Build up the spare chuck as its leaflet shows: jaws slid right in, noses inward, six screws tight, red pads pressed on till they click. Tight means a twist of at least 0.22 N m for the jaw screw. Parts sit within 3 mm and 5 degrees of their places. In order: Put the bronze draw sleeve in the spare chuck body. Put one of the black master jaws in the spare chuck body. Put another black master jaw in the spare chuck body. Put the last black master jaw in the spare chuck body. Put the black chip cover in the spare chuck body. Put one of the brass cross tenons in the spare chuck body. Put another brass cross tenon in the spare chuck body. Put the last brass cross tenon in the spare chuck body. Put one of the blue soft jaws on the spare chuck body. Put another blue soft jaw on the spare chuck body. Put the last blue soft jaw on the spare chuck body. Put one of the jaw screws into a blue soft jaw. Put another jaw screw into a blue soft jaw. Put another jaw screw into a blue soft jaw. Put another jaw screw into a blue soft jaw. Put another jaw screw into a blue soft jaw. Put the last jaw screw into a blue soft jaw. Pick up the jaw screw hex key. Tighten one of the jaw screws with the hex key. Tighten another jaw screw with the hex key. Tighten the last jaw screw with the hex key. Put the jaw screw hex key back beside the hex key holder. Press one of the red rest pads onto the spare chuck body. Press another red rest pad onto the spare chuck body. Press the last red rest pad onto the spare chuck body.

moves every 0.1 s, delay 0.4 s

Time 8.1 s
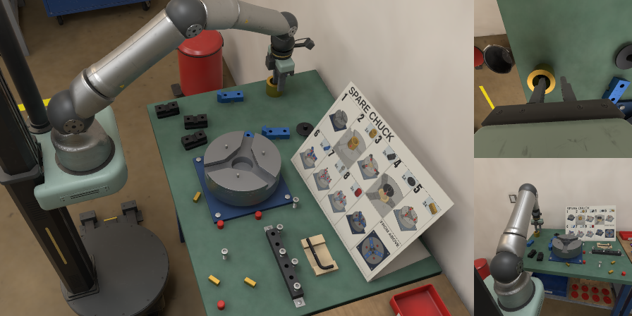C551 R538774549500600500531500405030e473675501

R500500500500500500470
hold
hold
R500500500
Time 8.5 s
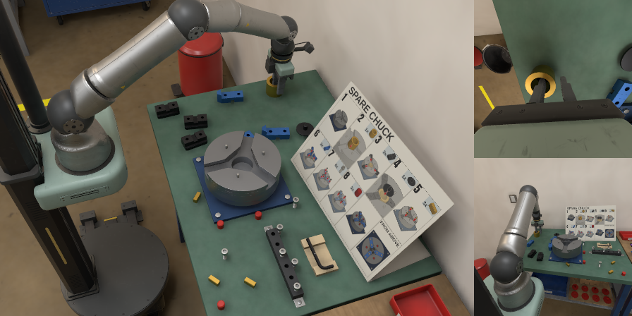C551 R538776549500600500531500405030e474676502

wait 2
R500492500
R500482498500499500500
R498467490501498500500
R495457479501497500500
R491462463501494500500e484469469
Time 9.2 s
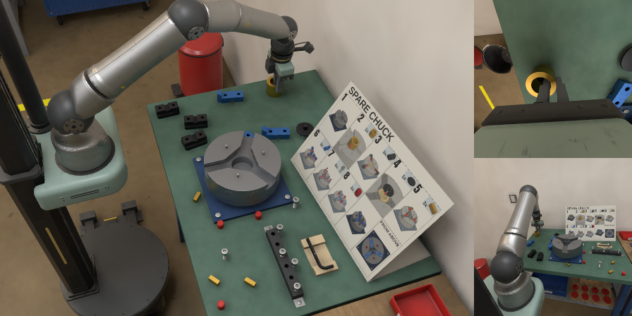C551 R538776549499600500531500405012e473676502

R487474452501492500500e483469464
R485481445500492500500e480471464
R484482444500491500500e478473466
R485483442500491500500
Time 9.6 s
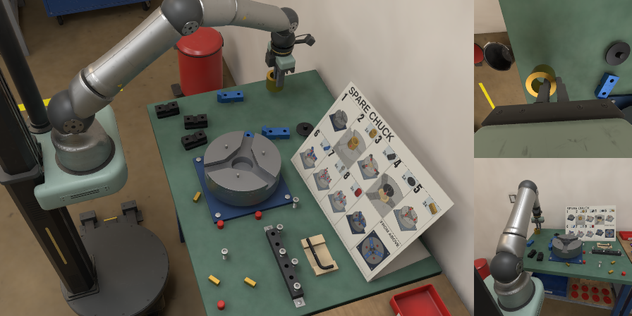C551 R537765545500600500534500406012e470669497

R485484442500491501500
R484484442500491501500
R485483442501491500500
R485483442501491500500
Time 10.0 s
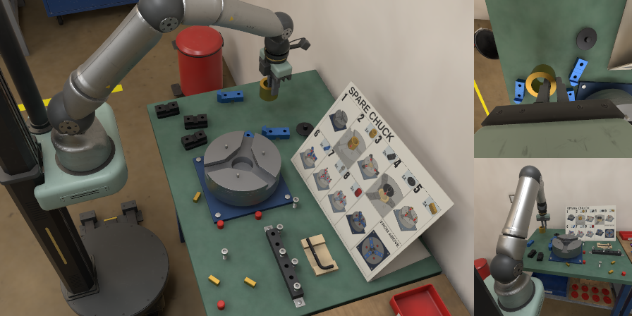C551 R530756522500600500546500411012e461656482

R484484443500490500500
R485484443500491501500
R485485444500491501500
R486494449500492500500
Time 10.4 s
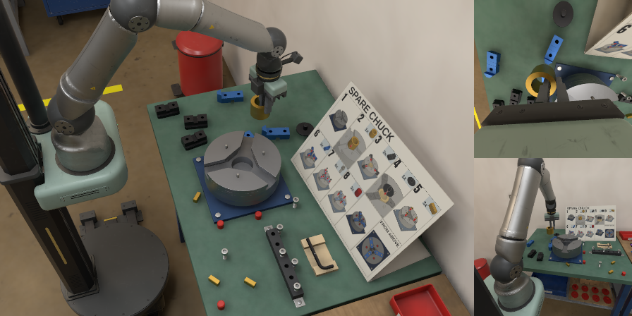C551 R524749496500600500558500418012e449647470

R488504456500493500500
R492519471
R496530485500498500500
R499527496
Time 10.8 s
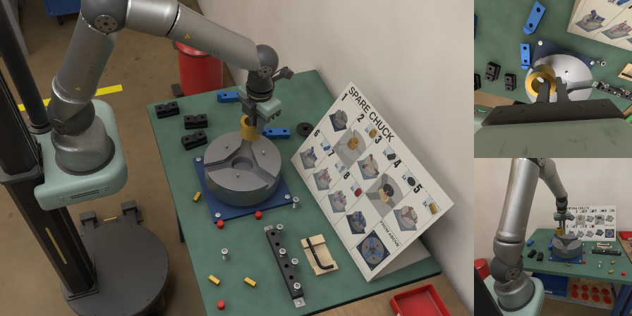C551 R516743469500600500570500429012e436641460

R499516500
R500506500
hold
R500498500501500501500
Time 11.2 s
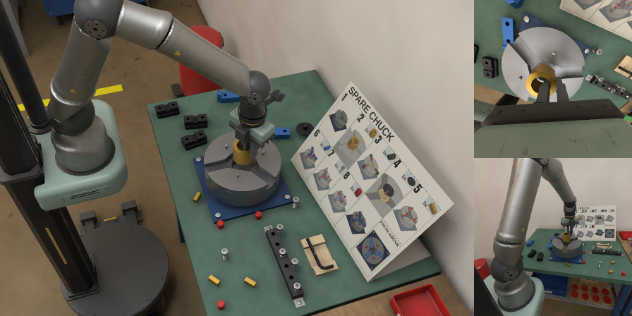C551 R513753457500600500574500433012e439643457

hold
hold
hold
hold
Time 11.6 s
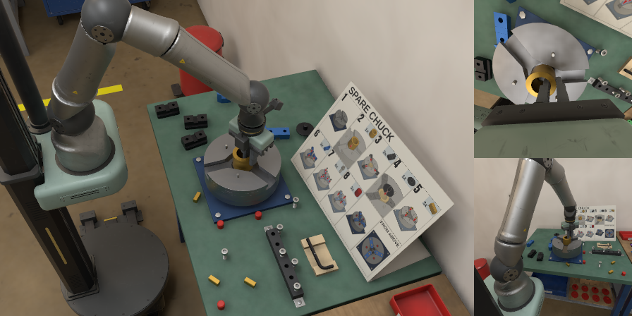C551 R513756457500600500574500433012e440643456

hold
hold
R499498501
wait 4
R499500501
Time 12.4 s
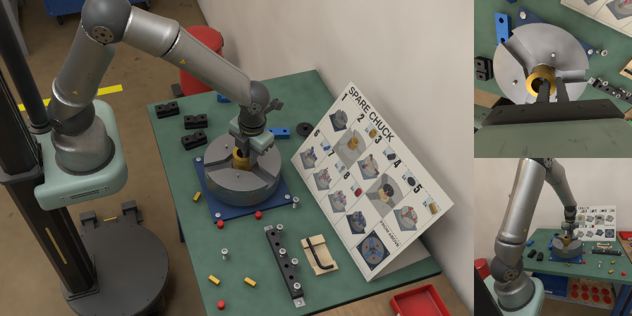C551 R513756458500600500574500433012e440643456

R499503501
R499504500
R499504500
R499504500
R500504500e503502496
R500503500e503502496
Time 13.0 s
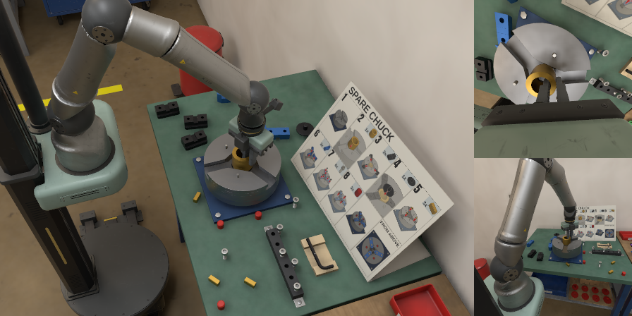C551 R513757458500600500574500433012e441644456

R500503500e503502498
R499504501e503502499
R499504501e503502499
R500503500e503502499
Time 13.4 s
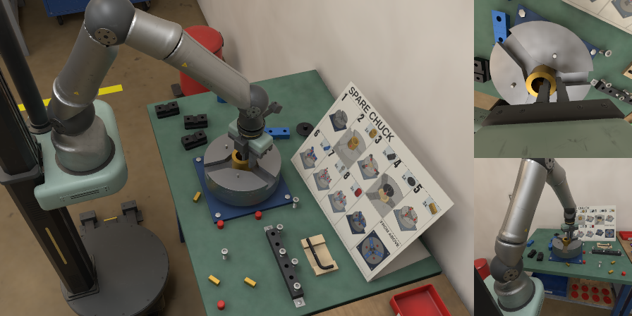C551 R512759458500600500574500433012e442644455

R500504500e503502499
R500504500e503502499
R499503500e502502499
Re501501499
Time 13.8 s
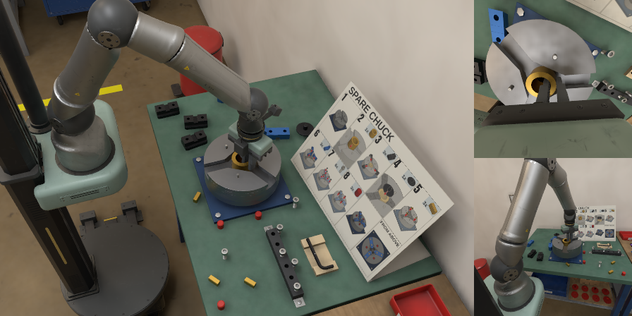C551 R512762458500600500574500433012e443645454

hold
R500499500
hold
R500501500500500500514
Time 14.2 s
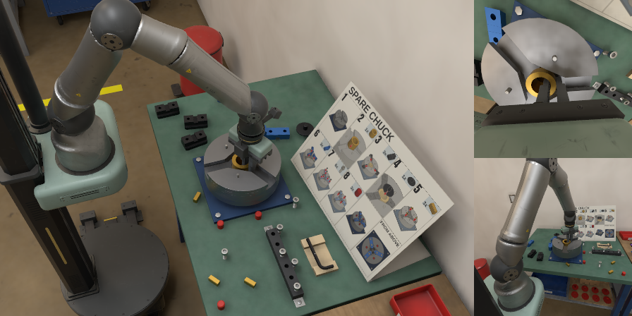C551 R512764458500600500574500433012e444646454

hold
R500501500500500500500
hold
hold
hold
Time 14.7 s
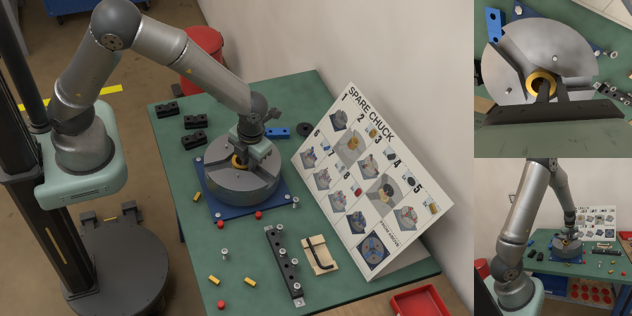C551 R512764458500600500574500433026e445646454

R499491500
R498482502500499500505
R493474507500494500500
R486473514500487500513
R475483525500479500500
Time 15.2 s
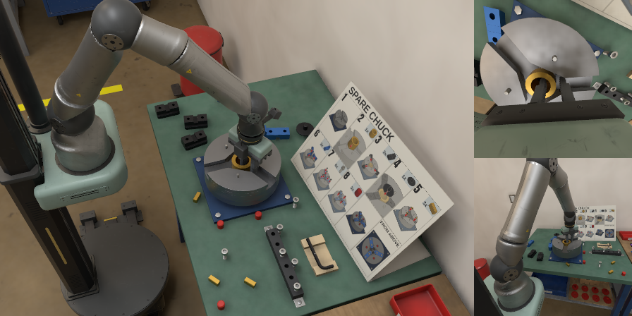C551 R512763458500600500574500433026e444645454

R466496533500472500515
R460502539500466500500
R456503543500463500515
R455504544500462501500
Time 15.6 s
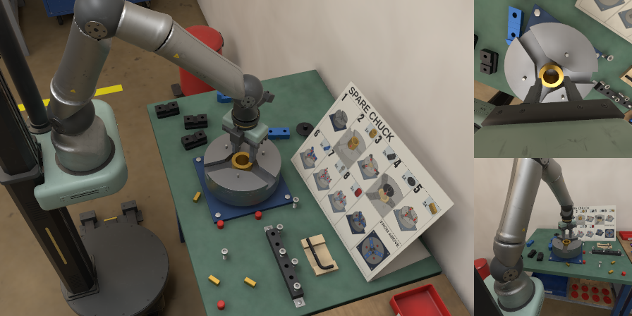C551 R506753464500600500586500448044e434640459

R456507543500463501511
R461516538501467500500
R468526532501472501503
R479535521500481501500
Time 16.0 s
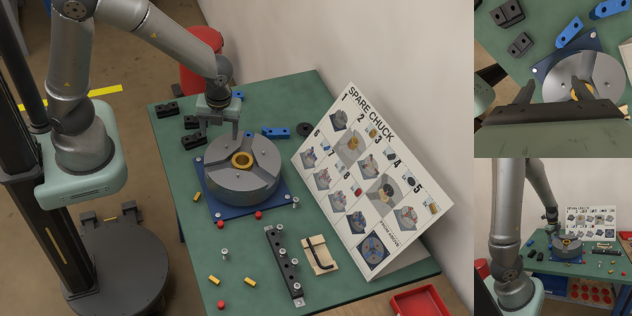C551 R490754480500600499600500493074e425636465

R489538511500490500500
R495530505501496500500
R498519502
R499509500
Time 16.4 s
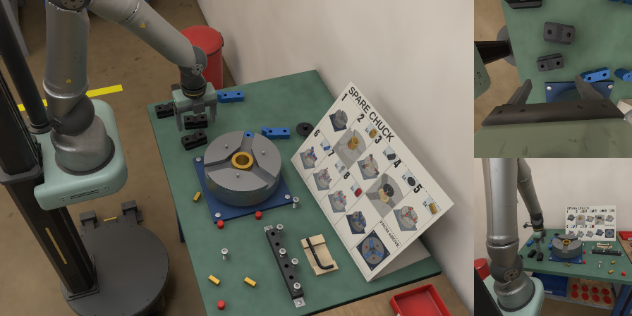C551 R474763496500600499592500540088e421635470

hold
hold
hold
hold
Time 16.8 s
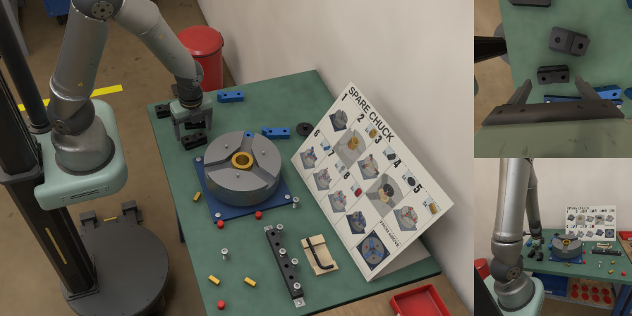C551 R472775498500600500589500545088e434639469

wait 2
R501504500
R501509501
R501510501
R500508501e510505499
hold
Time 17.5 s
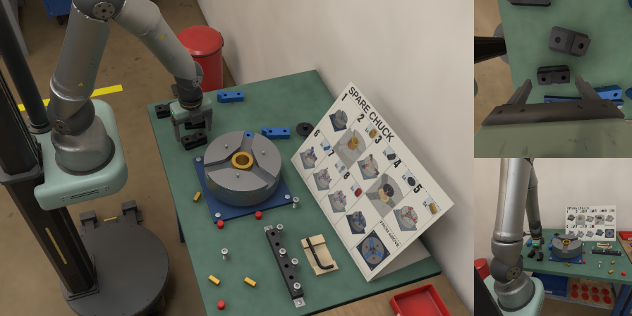C551 R472775498500600500589500545088e434639469

R500501500
hold
R500501500500500500460
R500500500500500500460
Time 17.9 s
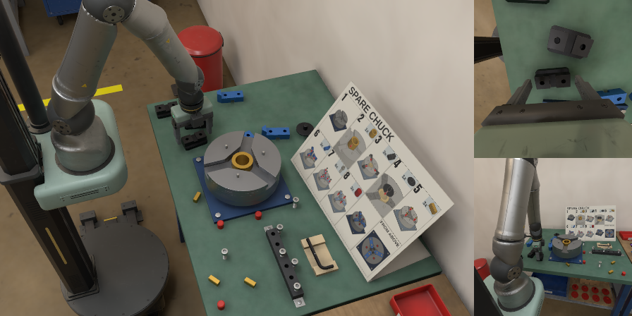C551 R472779498500600500589500545088e439641469

R500500500500500500460
hold
hold
hold
R500500500500500500460
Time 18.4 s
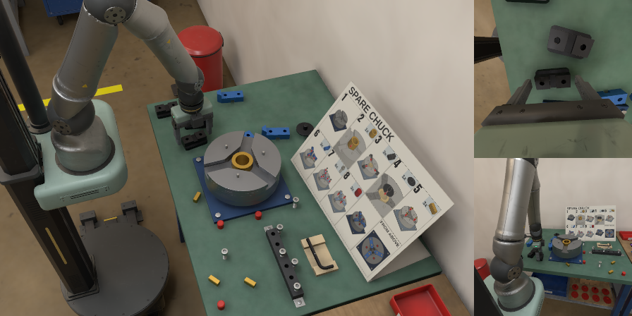C551 R472779498500600500589500545088e439641469

R500500500500499500490
R500500500500499500490
R500500500500500500490
hold
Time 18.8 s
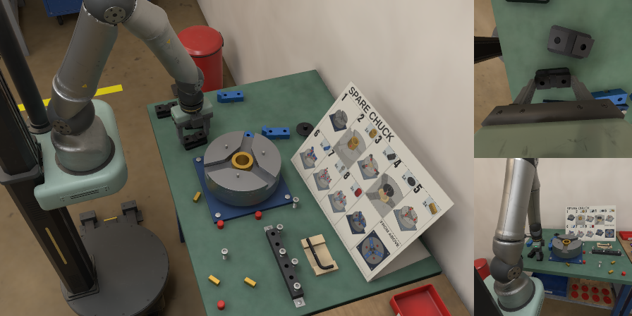C551 R472779498500600500589500545072e439641469

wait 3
R500492500
R500481500
R501464499
R501450497
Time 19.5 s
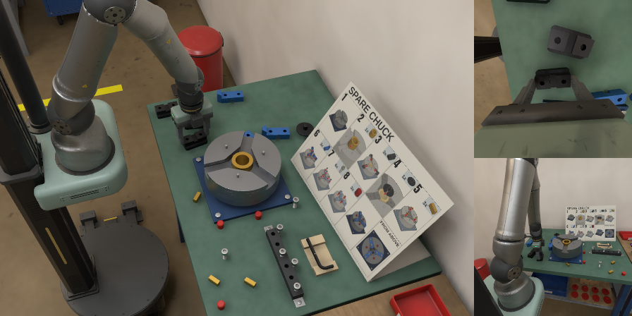C551 R472779498500600500589500545072e439641469

R500445488500501499500
R499449475
R500464460501501498500
R501480447502502497500
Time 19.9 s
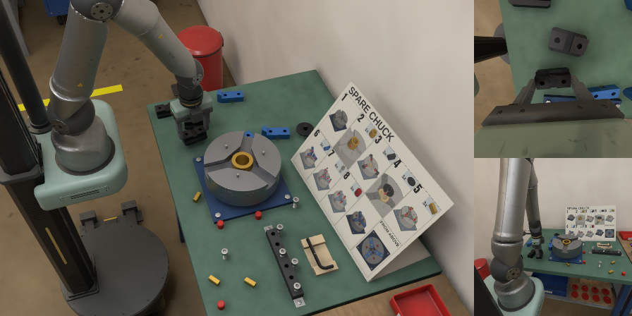C551 R473768498500600500589500545072e424635469

R500491440502503497500
R500496440501502497500
R500500443500502497500
R500505448500502497500
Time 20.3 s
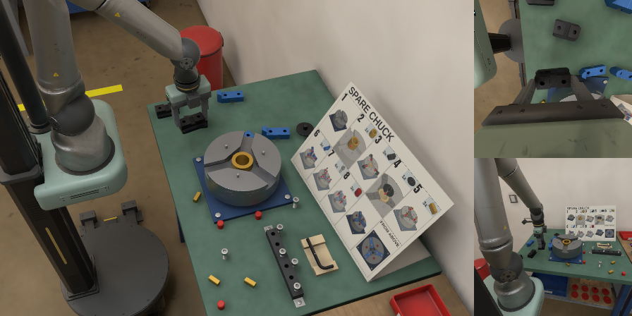C551 R472750488502600501590498544072e404632477

R500516461500502498500
R500526475500501499500
R500524488500500499500
R500516496
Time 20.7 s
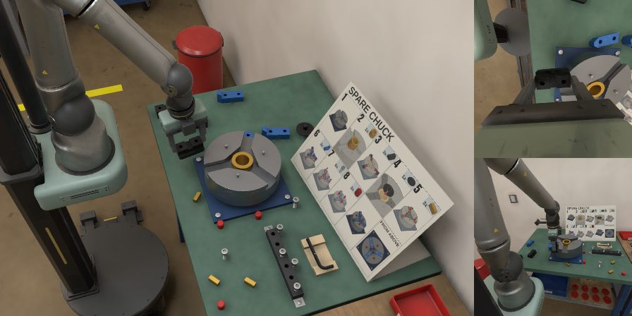C551 R472749459507600503591492540072e402632475

R500507500
R500501500
hold
hold
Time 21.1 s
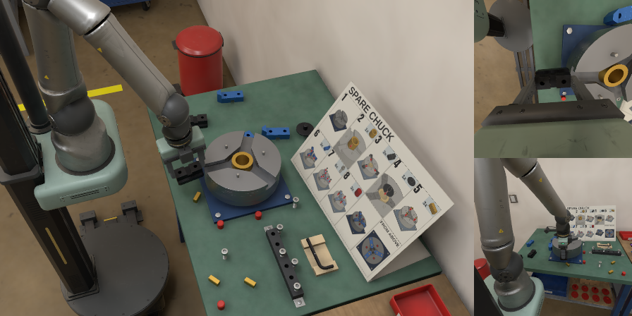C551 R472758450509600504591490540072e409633467

hold
hold
hold
R501499500
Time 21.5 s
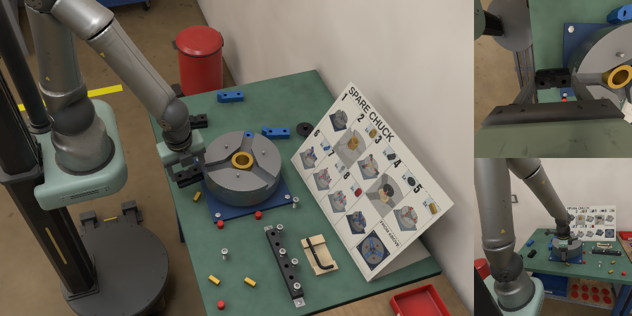C551 R472760450509600504591490539072e411633466

R502499501501501500500
R504499501
R504499501
R504499501
R504499501
R504499501
hold
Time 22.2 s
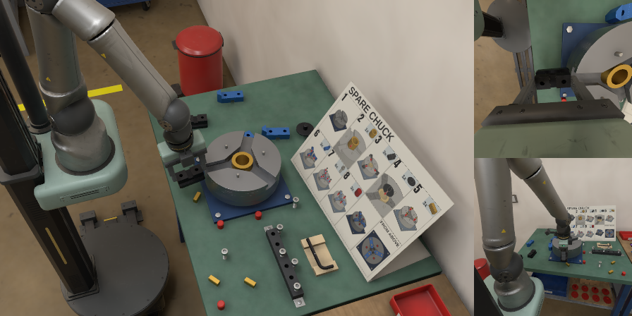C551 R473760450509600504592490539072e412633465

R502500501
R502501501
R503500501
R502499500500500501500
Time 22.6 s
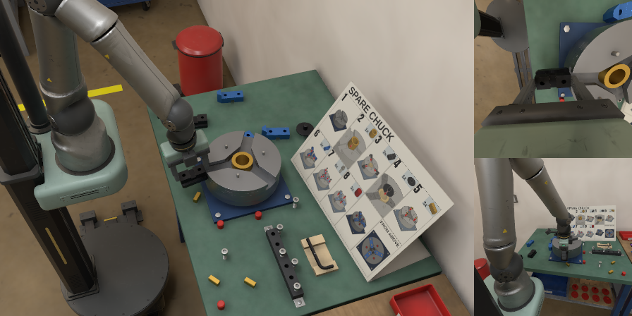C551 R475760450509600504592490538072e413633464

R501499499
R501499499499500501500
R502499499499501502500
R504498500499502503500
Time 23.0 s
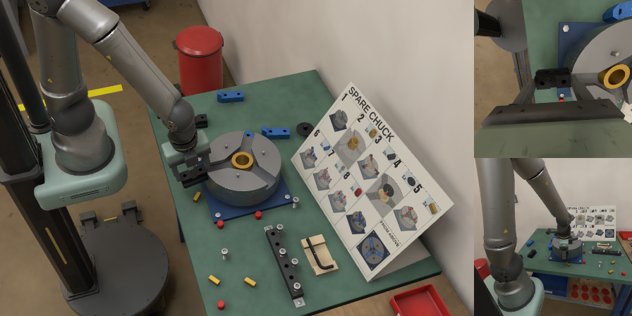C551 R475761450509600504592490539072e414633464

R505498501498503503500
R505498502498505503500
R504498502499505503500
R504497502499504502500
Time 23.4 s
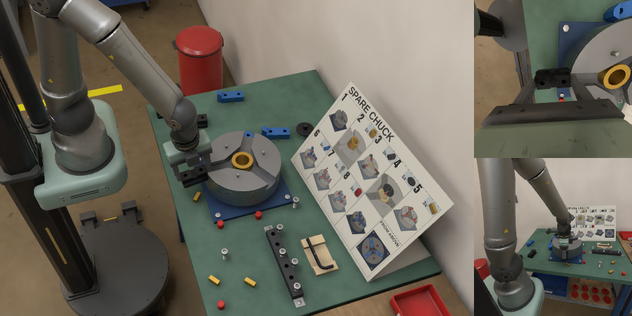C551 R476760450507600503592493538072e414634463

R504497502499503502500
hold
R502498501500501500500
hold
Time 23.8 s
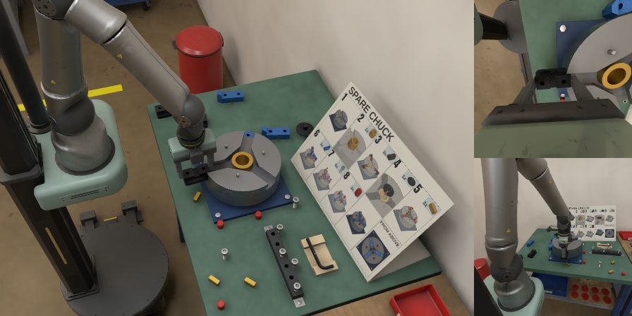C551 R477760451502600501594498533072e417634463

R500499500
R501499500
R508498503
R516498506
